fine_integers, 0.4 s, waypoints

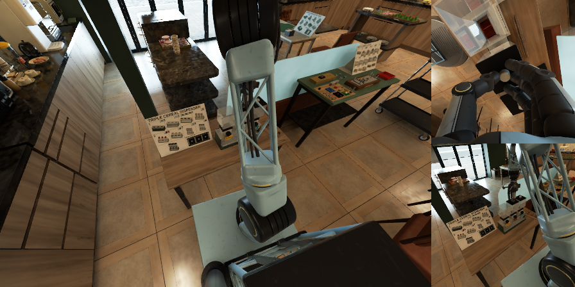R 685 -216 348, 5 -2 -100, 92 -39 5, 19, tips 0 -18 175, 30 12 177, 0 24 179, -30 13 176. Base. Camera 11 181 938, 57 -18 -80, -30 -96 0
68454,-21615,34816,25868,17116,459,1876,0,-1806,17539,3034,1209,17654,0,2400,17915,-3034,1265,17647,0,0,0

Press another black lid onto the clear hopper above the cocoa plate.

68475,-21604,34402,25865,17117,461,328,0,-1339,17376,3034,1175,17642,0,1394,17569,-3034,1231,17633,-1,-1,-3
